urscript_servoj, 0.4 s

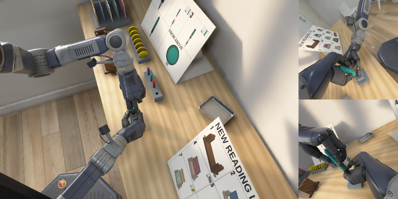R joints -31 16 -28 58 31 2 55, 403 270 848, -7 94 -34, 100 7 0, 3, tips 16 34 124, 16 60 126, 6 45 63, -10 43 56, -22 42 51. L joints 78 38 -72 92 73 -92 -72, 403 273 902, -1 0 -100, -26 97 0, 9, tips 15 -34 123, 24 -57 124, 6 -59 125, -10 -41 61, -21 -40 55. Torso joints 651. Base. Camera 484 -205 1666, -1 54 -84, 100 -7 -6
servoj([-0.5461, 0.2858, -0.4941, 1.0075, 0.5402, 0.0323, 0.9595]) # right
rq_move(247) # right
set_thumb([0.016, 0.034, 0.124]) # right
set_index([0.016, 0.060, 0.126]) # right
set_middle([0.006, 0.045, 0.063]) # right
set_ring([-0.010, 0.043, 0.056]) # right
set_little([-0.022, 0.042, 0.051]) # right
servoj([1.3668, 0.6637, -1.2619, 1.6025, 1.2676, -1.6049, -1.2519]) # left
rq_move(231) # left
set_thumb([0.015, -0.034, 0.123]) # left
set_index([0.024, -0.057, 0.124]) # left
set_middle([0.006, -0.059, 0.125]) # left
set_ring([-0.010, -0.041, 0.061]) # left
set_little([-0.021, -0.040, 0.055]) # left
set_torso([0.651])
set_base([0.000, 0.000, 0.0000])

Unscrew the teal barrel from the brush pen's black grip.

servoj([-0.5440, 0.2864, -0.4955, 1.0074, 0.5407, 0.0313, 0.9601]) # right
rq_move(255) # right
set_thumb([0.019, 0.063, 0.112]) # right
set_index([0.022, 0.029, 0.111]) # right
set_ring([-0.010, 0.043, 0.055]) # right
set_little([-0.021, 0.041, 0.051]) # right
servoj([1.6962, 0.2820, -1.3508, 1.8998, 0.7575, -1.4857, -0.7602]) # left
rq_move(255) # left
set_thumb([0.018, -0.052, 0.117]) # left
set_index([0.022, -0.049, 0.122]) # left
set_middle([0.005, -0.049, 0.120]) # left
set_ring([-0.010, -0.042, 0.057]) # left
set_little([-0.021, -0.041, 0.052]) # left
